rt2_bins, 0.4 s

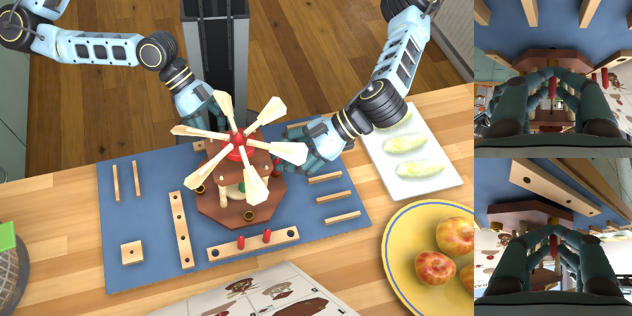R 439 -2 76, 53 53 -66, -72 70 -1, 0, tips 19 -5 130, 19 7 130, -19 13 131, -19 -12 131. L 517 121 77, 12 -74 -66, 98 17 -2, 0, tips 19 7 130, 19 -5 130, -19 -13 131, -19 12 131. Base. Camera 886 -4 738, -51 4 -86, 8 100 0

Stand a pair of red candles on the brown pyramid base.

0 128 128 128 128 128 128 187 128 114 130 128 143 130 128 141 130 128 114 130 128 128 128 128 128 128 186 128 140 130 128 112 130 128 115 130 128 143 130 128 128 128
